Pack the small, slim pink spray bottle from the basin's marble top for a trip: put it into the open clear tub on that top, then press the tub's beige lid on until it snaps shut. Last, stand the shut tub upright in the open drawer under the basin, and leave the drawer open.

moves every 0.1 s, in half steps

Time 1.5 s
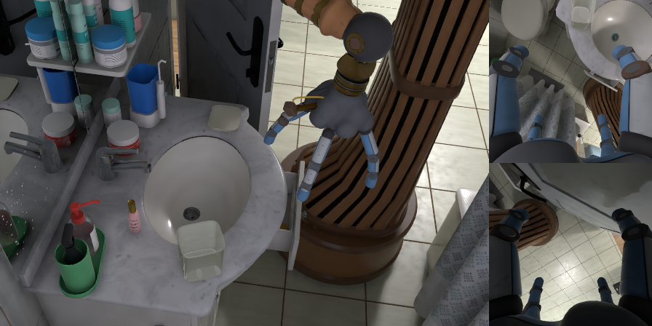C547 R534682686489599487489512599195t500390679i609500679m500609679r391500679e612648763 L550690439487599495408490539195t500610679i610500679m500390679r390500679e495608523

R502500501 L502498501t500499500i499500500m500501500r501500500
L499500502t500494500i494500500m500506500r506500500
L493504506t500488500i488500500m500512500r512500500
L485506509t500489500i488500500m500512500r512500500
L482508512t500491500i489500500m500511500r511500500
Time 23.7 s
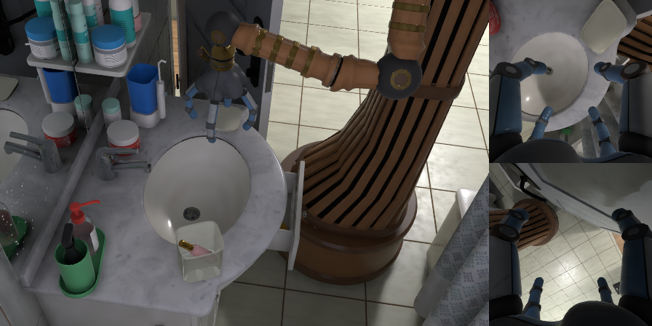C547 R534682686490599487489512599195t500390679i609500679m500609679r391500679e612648763 L497741520500600500524500597126t500573679i573500679m500427679r427500679e599682499

L511542594500494500500e497522547
L511544594500494500500e495522546
L512544593500494500500e494520543
L512540588502494501500e494518543
L511536581502494501500e494514539
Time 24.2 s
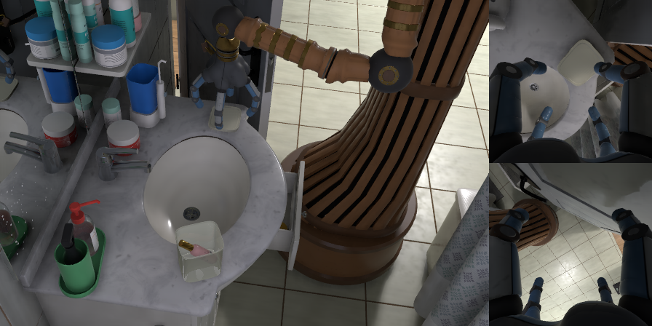C547 R534682686489599487489512599195t500390679i609500679m500609679r391500679e612648763 L500753546500600499517501598126t500573679i573500679m500427679r427500679e598688512

L510528561500494500500e494510530
L507518540e495508522
L503508519e497504512
L503502503
hold
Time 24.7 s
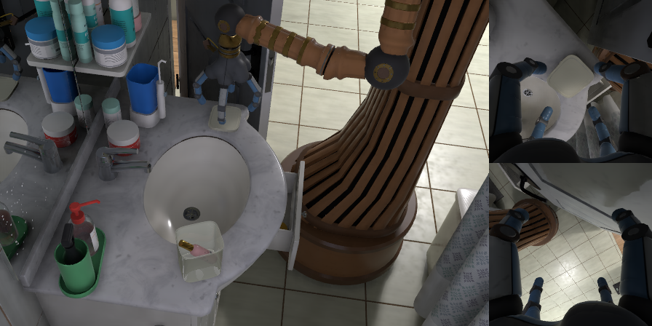C547 R534682686489599487489512599195t500390679i609500679m500609679r391500679e612648763 L501758557500600499515501599126t500573679i573500679m500427679r427500679e597689516

hold
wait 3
L502500496
hold
hold
hold
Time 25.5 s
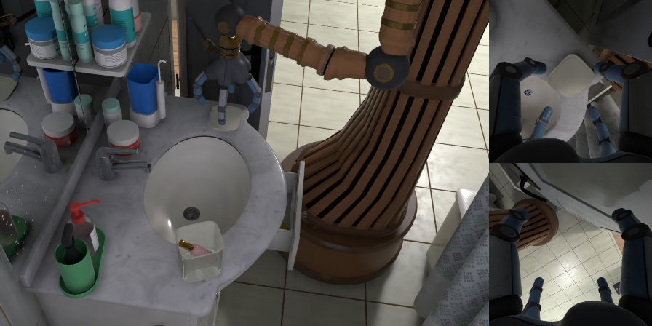C547 R534682686489599487489512599195t500390679i609500679m500609679r391500679e612648763 L501758556500600499515501599126t500573679i573500679m500427679r427500679e598689516

L501514498
L501530498
L502540501
L502542501e497502503
L500536500e496500500
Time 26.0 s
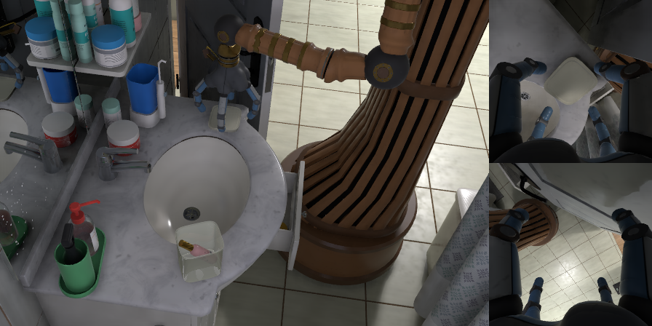C547 R534682686489599487489512599195t500390679i609500679m500609679r391500679e612648763 L501765556500600499515500599126t500573679i573500679m500427679r427500679e597690517

L501526498
L503520499
L503518499
L503512497
hold
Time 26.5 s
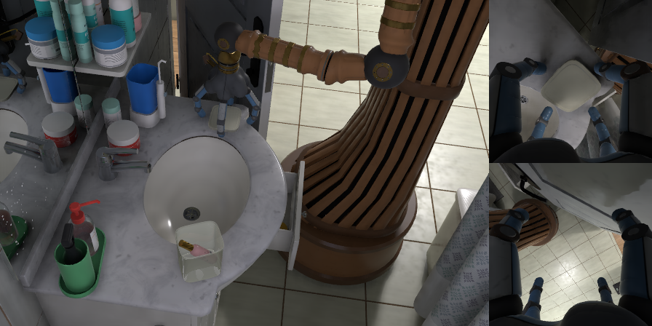C547 R534682686489599487489512599195t500390679i609500679m500609679r391500679e612648763 L501771556500600500515500599126t500573679i573499678m500427679r428500678e597690518

Li500501501
hold
Lt500497500i497501501m500503500r503500501
L503508497t500492500i491501501m500508500r509500501
L503506497t500488500i488501501m500512500r513500501
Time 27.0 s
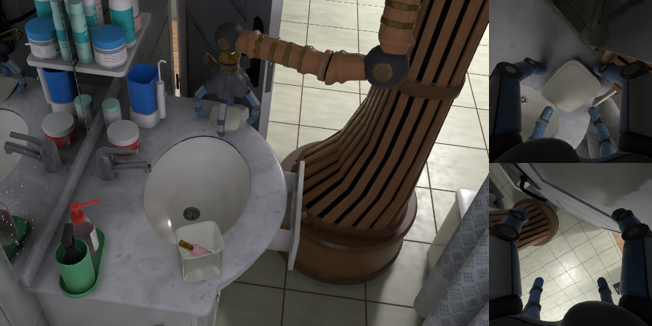C547 R534682686489599487489512599195t500390679i609500679m500609679r391500679e612648763 L501771556500600500515500599120t500570679i572499679m500430679r428500678e597690518

Lt500488500m500512500
Lt500488500i488500500m500512500r512500500
Lt500500499i488500500m500500499r512500500
Lt500501499i487500500r512500500
L502508496i487500500r512500500
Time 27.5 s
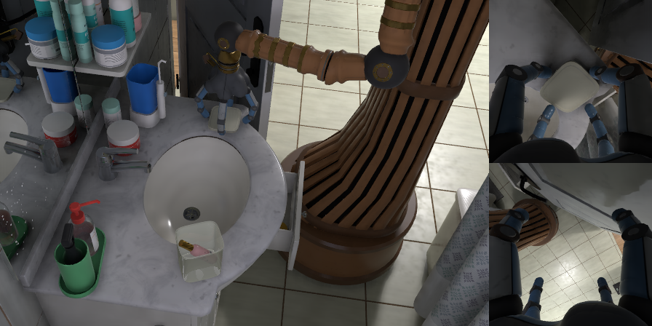C547 R534682686489599487489512599195t500390679i609500679m500609679r391500679e612648763 L501771557500600500515500599108t500563679i561500679m500435679r441500679e597690518

Lr512500500
L503508497501500498500i499500499m500500501r513500500
Lt500497500i495500499m500503500r504500499
Lt500495500i492500498m500507500r506500498
L502506496t500495499
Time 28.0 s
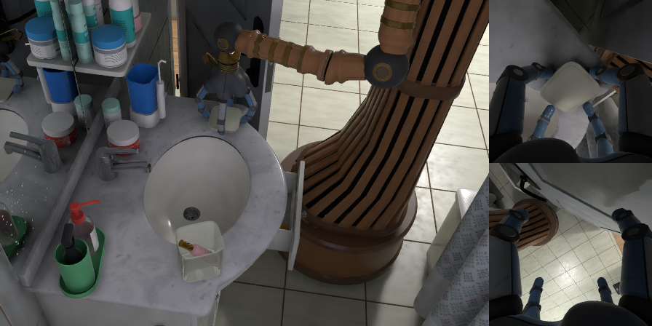C547 R534682686489599487489512599195t500390679i609500679m500609679r391500679e612648763 L501771557500600500515500599107t500562679i559500679m500436679r446500679e597690518

L503504497t500496499m500506499
L503502497
hold
hold
L503496497
L503490497
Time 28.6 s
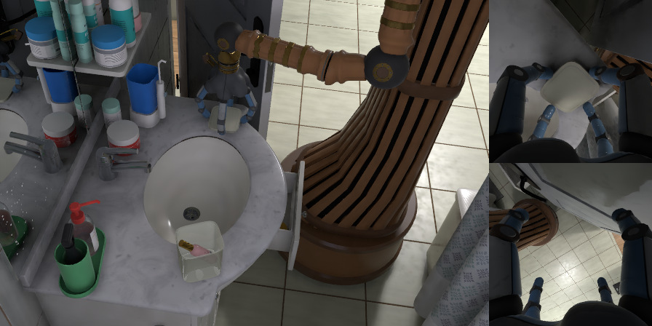C547 R534682686489599487489512599195t500390679i609500679m500609679r391500679e612648763 L501770556500600500515500599106t500562679i558500679m500436679r447500679e598690518

L501484498
L501482498
L503484499
L503488499e495498496
L501492498
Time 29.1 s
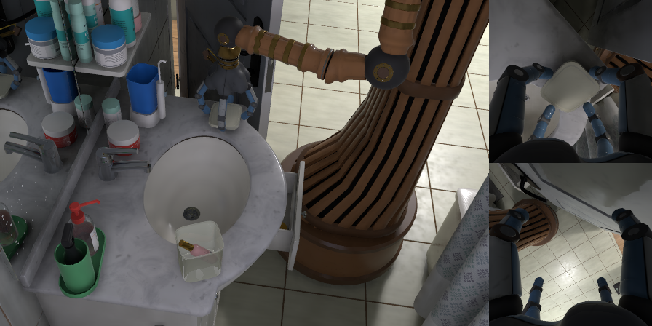C547 R534682686489599487489512599195t500390679i609500679m500609679r391500679e612648763 L501766556500600500515500599106t500562679i558500679m500436679r447500679e598689517

hold
hold
hold
L503482499
L502464494
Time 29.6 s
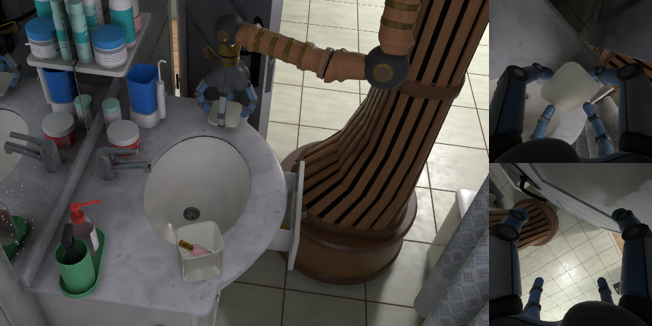C547 R534682686489599487489512599195t500390679i609500679m500609679r391500679e612648763 L501763556500600500515500599106t500562679i558500679m500436679r447500679e598689517

L500454470500508500500
L496450444500516500500e499488462
L495454421500520500500e497480446
L494462408500524500500e499476443
L494464404500524500500e499474443
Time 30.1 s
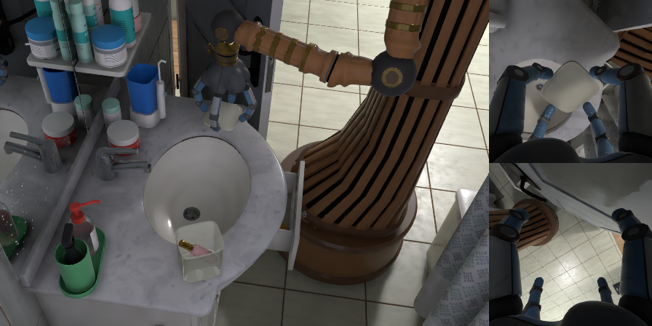C547 R534682686489599487489512599195t500390679i609500679m500609679r391500679e612648763 L500751537500600500532500595106t500562679i558500679m500436679r447500679e598685505

L493464405501524498500e499470443
L492462407501526498500e498466440
L492462407500526500500e498464438
L495466406500524500500e500462439
L496468404500524500500e500460441
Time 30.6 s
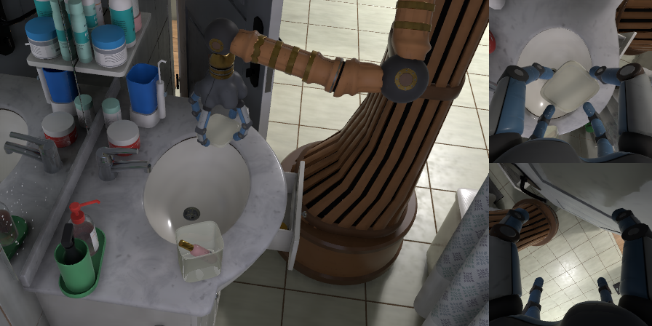C547 R534682686489599487489512599195t500390679i609500679m500609679r391500679e612648763 L497741511501600500554500584106t500562679i558500679m500436679r447500679e598675488

L494472404500524500500e501458444
L492476403500524500500e499456447
L492480403500524500500e499458452
L495486402499522502500e498458454
L495492402499522502500
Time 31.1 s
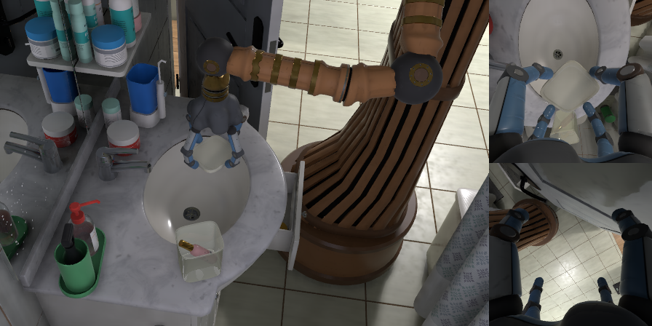C547 R534682686489599487489512599195t500390679i609500679m500609679r391500679e612648763 L495736486500600500571500571106t500562679i558500679m500436679r447500679e598663474

L494496399500522500500
L493498401500522500500
L495498402499520502500
L495500402499520502500
L495500402499522502500
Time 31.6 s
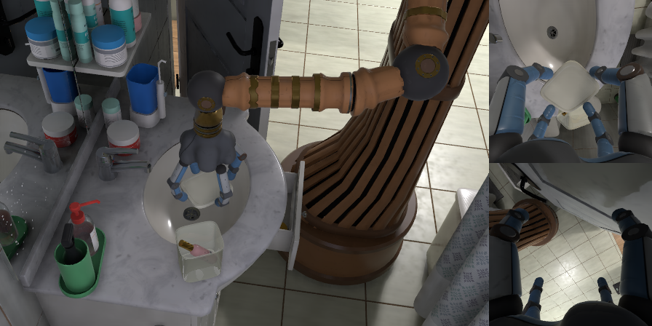C547 R534682686489599487489512599195t500390679i609500679m500609679r391500679e612648763 L492737455501600500586499552106t500562679i558500679m500436679r447500679e595653464

L495498402499522502500e479478484
L494498404499522502500e474490495
L494498408499520502500e471484492
L495498417497518501500e469476486
L497498437497514501500e474490495
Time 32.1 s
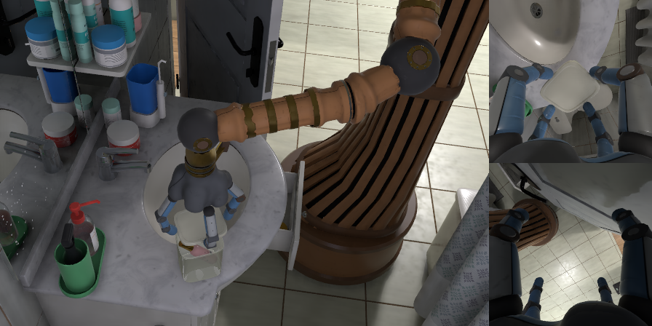C547 R534682686489599487489512599195t500390679i609500679m500609679r391500679e612648763 L490737431501600501594499535106t500562679i558500679m500436679r447500679e588646460

L500498461497508501500e482508507
L502498481497504501500e492510508
Le496504505
hold
hold
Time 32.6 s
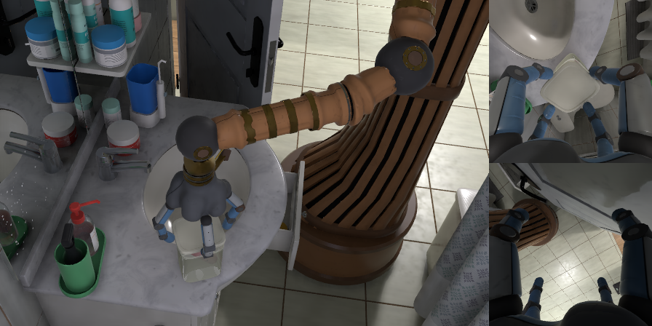C547 R534682686489599487489512599195t500390679i609500679m500609679r391500679e612648763 L490737426500600500595500531106t500562679i558500679m500436679r447500679e586647462

hold
hold
L503496503
L502496505
L502496505
hold
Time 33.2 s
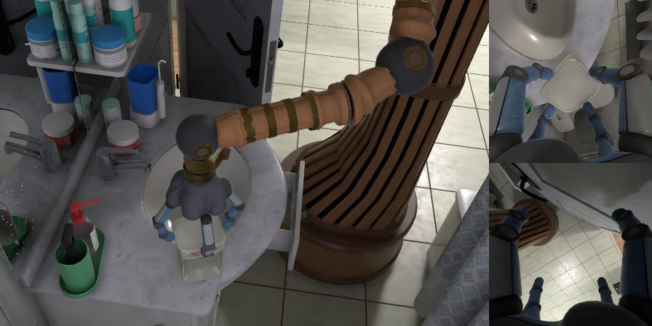C547 R534682686489599487489512599195t500390679i609500679m500609679r391500679e612648763 L490737426500600500595500531106t500562679i558500679m500436679r447500679e586648462

hold
hold
L504510502
L504522502
L501522503
L501518503
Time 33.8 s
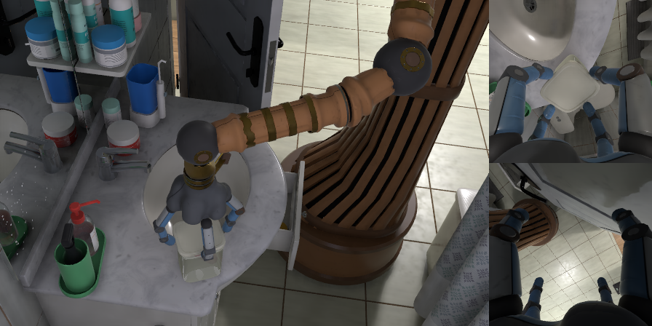C547 R534682686489599487489512599195t500390679i609500679m500609679r391500679e612648763 L490741426500600500595500531106t500562679i558500679m500436679r447500679e585649463

L504516502
L504514502
L504508502
hold
hold
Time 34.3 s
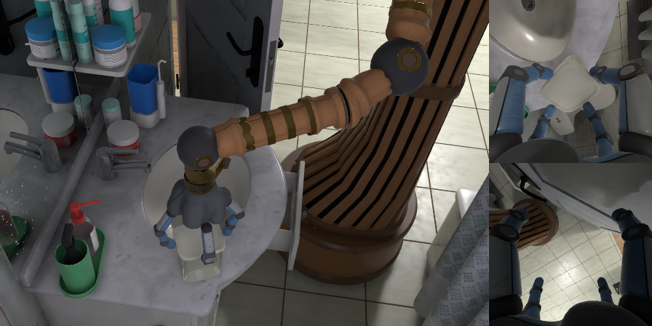C547 R534682686489599487489512599195t500390679i609500679m500609679r391500679e612648763 L490744426500600500595500531105t500562679i558500679m500437678r446500679e584649463

hold
Lt500498500i496500500m500502500r503500500
Lt500499500i499500500m500500501r501500500
Lt500501500i501500500m500499500r499500500
Lt500502500i502500500m500498500r498500500
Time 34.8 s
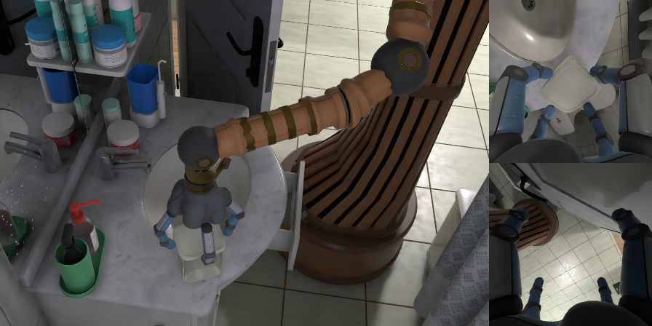C547 R534682686489599487489512599195t500390679i609500679m500609679r391500679e612648763 L490744426500600500595500531108t500563679i559500679m500436679r445500679e585650463

Lt500502500i502500500m500498500r498500500
hold
L501492503m500499500
L501480503i504500500m500501500r495500500
L501474503t500499500m500502500r493500500
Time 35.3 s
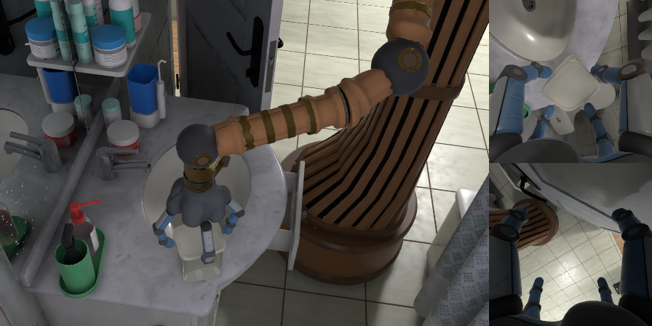C547 R534682686489599487489512599195t500390679i609500679m500609679r391500679e612648763 L490742426500600500595500531111t500565679i562500679m500434679r442500679e585649463

L500474504i503500500
L500480504r496500500
Lt500499500
hold
Lt500497500i497500500m500503500r503500500
Lt500492500i491500500m500508500r509500500
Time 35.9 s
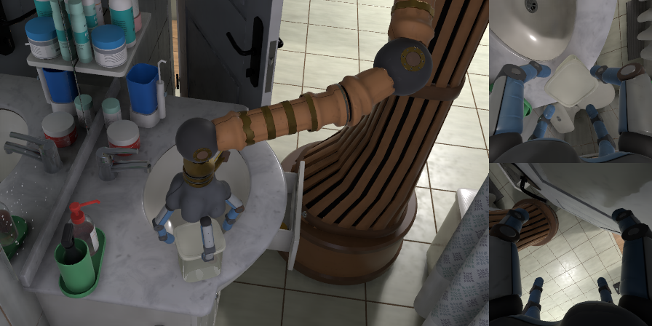C547 R534682686489599487489512599195t500390679i609500679m500609679r391500679e612648763 L489739427500600500595500531107t500563679i563500679m500436679r437500679e585648462

L504496502t500488500i488500500m500512500r512500500
Lt500488500i487500500m500512500r512500500
Lt500488500i487500500m500512500r513500500
Lt500488500i487500500m500512500r513500500
Lt500495500i494500500m500511500r506500500
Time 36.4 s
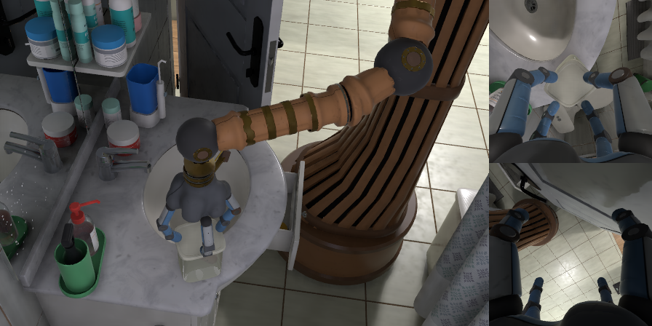C547 R534682686489599487489512599195t500390679i609500679m500609679r391500679e612648763 L490739427500600500595500531072t500545679i545500679m500453679r455500679e586648462

Lt500495500i495500500m500505500r505500500
Lt500498499i497500499r503500499
Lt500495498i492500497m500504498r508500497
L501498503t500499499i497500499m500502499r502500499
L501506503t500497499i495500498m500506498r505500498
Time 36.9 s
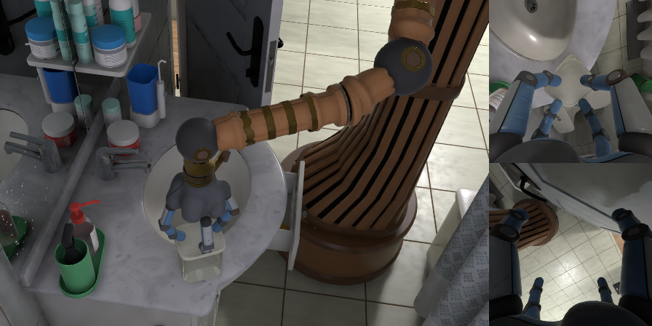C547 R534682686489599487489512599195t500390679i609500679m500609679r391500679e612648763 L489739427500600500595500531058t500539678i537500677m500461678r463500677e585648462

L502514501t500498500i497500499r503500499
L504518502
L504520502t500502502i504500502m500497502r495500502
L501520503t500503502i505500502r495500502
L502528501t500504502i505500502m500495502r495500502
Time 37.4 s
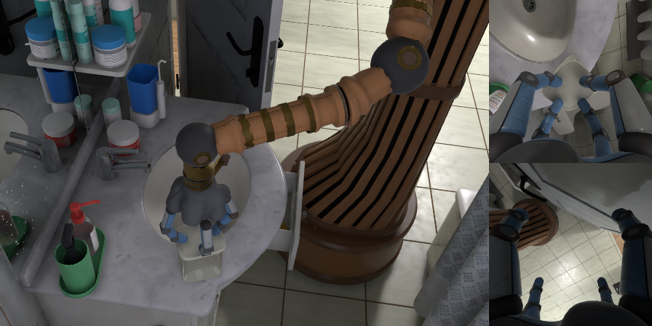C547 R534682686489599487489512599195t500390679i609500679m500609679r391500679e612648763 L490742427501600500595499531052t500537677i535500677m500464677r465500677e584649463

L502530501t500505502i506500502m500494502r494500502
Lt500505503i507500503m500493503r493500503
Lt500506503i508500503
Li509500503m501492504r492500503
L502528501t500507504i510500504m501491505r491500504
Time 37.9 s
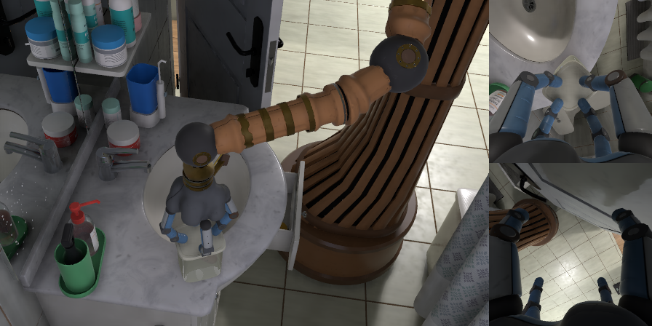C547 R534682687489599487489512599195t500390679i609500679m500609679r391500679e612648763 L490742427501600500595499531053t500537677i535500677m500464677r464500677e583648463

L502516501t500508504m501490505r490500504
L502504501t500508504i511500504m501488505r489499504
L504494502t500508503
L504488502t500508502i508500502m500488503r492499502
L504488502t500509500i510500500m500485501r489500501
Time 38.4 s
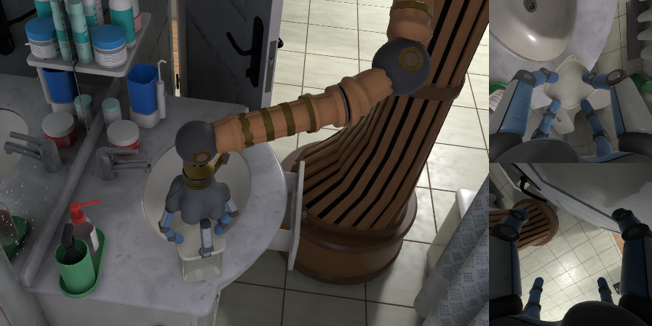C547 R534682686490599487489512599195t500390679i609500679m500609679r391500679e612648763 L489741427500600500595500531071t500545681i546500681m501454682r454499681e585648462

Lt500509498i508500498m500487498r491500498
Lt500510498i510500498m500490497r490500498
Lt500513498i512500498m500490497r488500498
Lt500515499i515500499m500487499r485501499
Lt500513500i513500500m500488500r487501500
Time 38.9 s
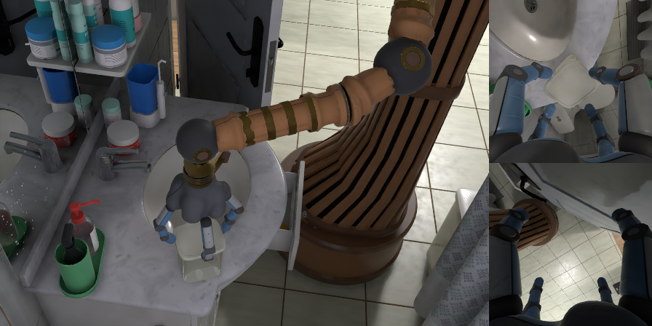C547 R534682686489599487489512599195t500390679i609500679m500609679r391500679e612648763 L489740427500600500595500531107t500563679i562500679m500437679r437500679e585648462

Lr492500500
Lt500503500
hold
hold
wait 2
L502508501
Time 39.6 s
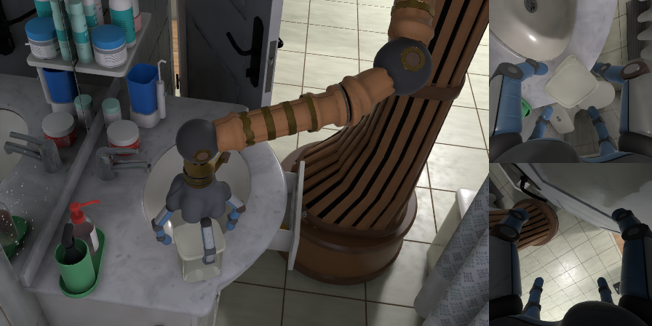C547 R534682686489599487489512599195t500390679i609500679m500609679r391500679e612648763 L489740427500600500595500531122t500571679i570500679m500429679r430500679e585648462

L502518501
L501522503
L503518503
L504510502
hold
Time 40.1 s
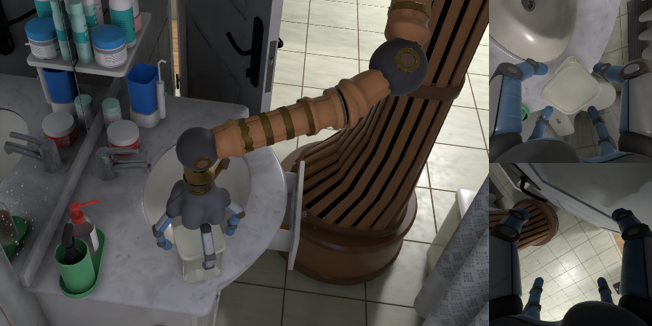C547 R534682686489599487489512599195t500390679i609500679m500609679r391500679e612648763 L489745427500600500595500531122t500571679i570500679m500429679r430500679e584649463

hold
Lt500497500i497500500m500503500r503500500
Lt500492500i492500500m500508500r508500500
Lt500488500i488500500m500512500r512500500
Lt500488500i488500500m500512500r512500500
Lt500501500i488500500m500502500r512500500
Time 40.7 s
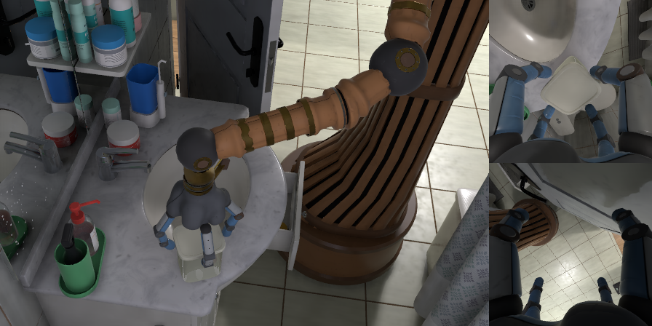C547 R534682686489599487489512599195t500390679i609500679m500609679r391500679e612648763 L489745427500600500595500531107t500563679i560500679m500436679r440500679e584650463

Li488500500m500500499r512500500
Lt500498499i499500499m500502499r504500499
Lt500493499i495500498m500507499r505500498
L503496503t500490499i490500497m500512499r510500497
L503490503t500489499i486500497m500515498r513500497
L502484501t500490498
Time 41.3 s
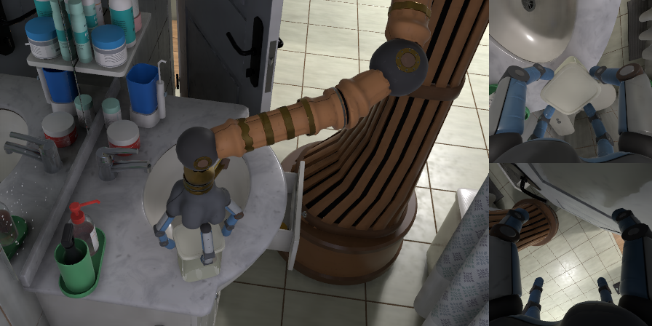C547 R534682686489599487489512599195t500390679i609500679m500609679r391500679e612648763 L489745427500600500595500531106t500562679i556500679m500437679r445500679e584649463

L502480501
L504482502
L504486502
hold
hold
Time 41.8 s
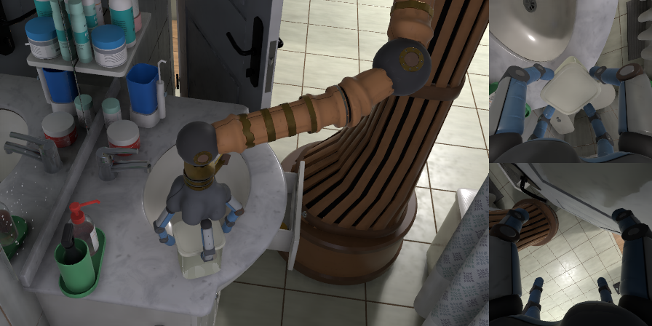C547 R534682686489599487489512599195t500390679i609500679m500609679r391500679e612648763 L490742427500600500595500531106t500562679i556500679m500437679r445500679e585649462

hold
L502504501t500487498i482500496m500520496r517500496
L502512501t500486497i481500495m500521495r518500495
L501514503r519500495
L503512503t500489498i486500497m500516497r514500497
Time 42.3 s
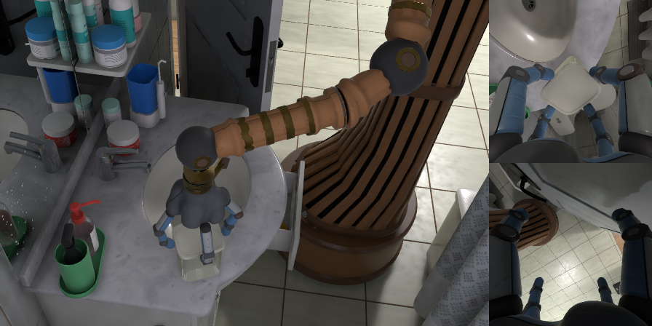C547 R534682686489599487489512599195t500390679i609500679m500609679r391500679e612648763 L489745427500600500595500531105t500562679i556500679m500437679r445500679e584649463

Lt500496499i495500499m500505499r505500499
Lt500501500i501500500m500499500r499500500
Lt500501500i501500500m500499500r499500500
Lt500502500i502500500m500498500r498500500
Lt500502500i502500500m500498500r498500500
Lt500506500i507500500m500495500r493500500
L502498501t500510500i515500500m500490500r485500500
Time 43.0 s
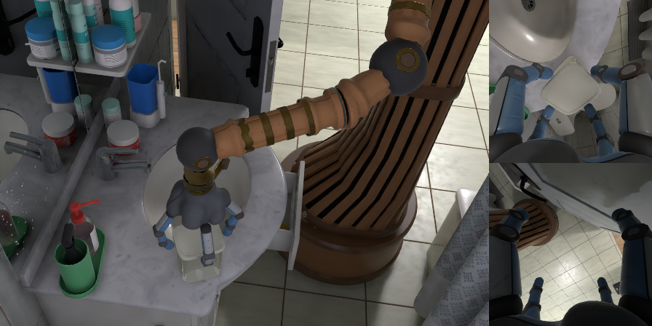C547 R534682686489599487489512599195t500390679i609500679m500609679r391500679e612648763 L489745427500600500595500531111t500565679i559500679m500434679r442500679e584649463

Li514500500r485500500
Lt500504500m500496500
hold
hold
hold
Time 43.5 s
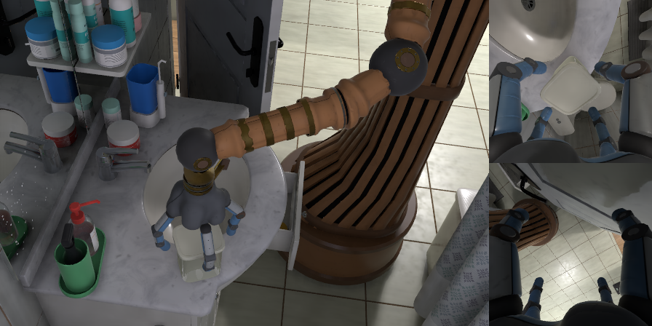C547 R534682686489599487489512599195t500390679i609500679m500609679r391500679e612648763 L489745427500600500595500531128t500574679i573500679m500426679r426500679e584649463

L504502502502500505500
L504506502506500511500
L506512501509500519500
L509518500512500527500
L510520498513498530500
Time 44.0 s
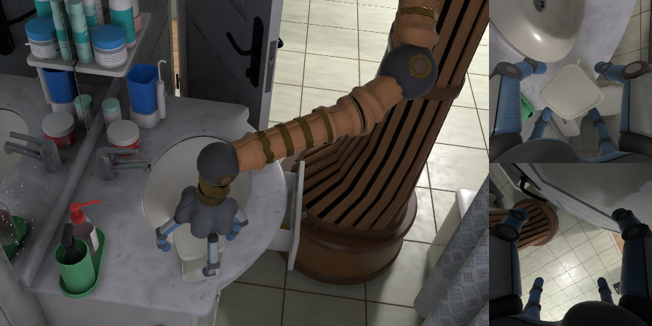C547 R534682686489599487489512599195t500390679i609500679m500609679r391500679e612648763 L490749427484598509594513532128t500574679i573500679m500426679r426500679e591654466

L508518497514498528500
L506514501510500522500
L504508500504500515500
L504502502503498508500
L502498501
